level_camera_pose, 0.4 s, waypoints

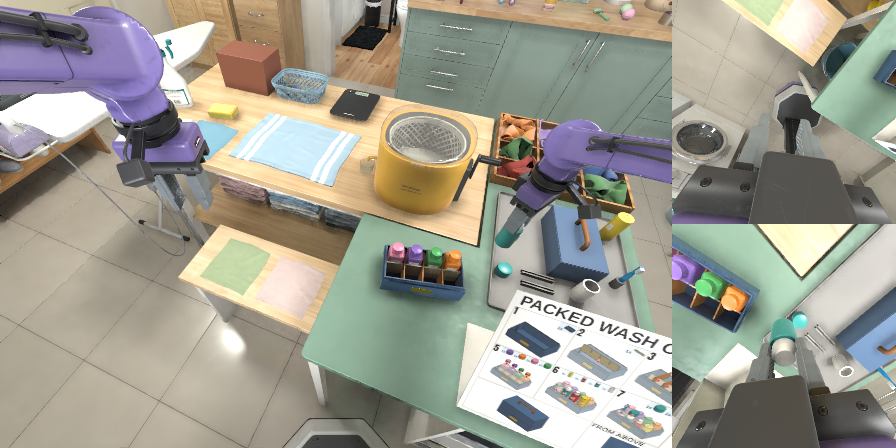R 402 529 416, 1 100 0, 83 0 56, 29. L -226 350 323, 1 100 0, 100 -1 0, 35. Base. Head 0 52. Camera 741, 0 79 62, 100 0 0
R601632354501600500583500556029 L443588331501600500600499500035 B500500500 E500500

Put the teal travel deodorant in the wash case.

R573632359500600500600500508019 L443587331501600500600499500035
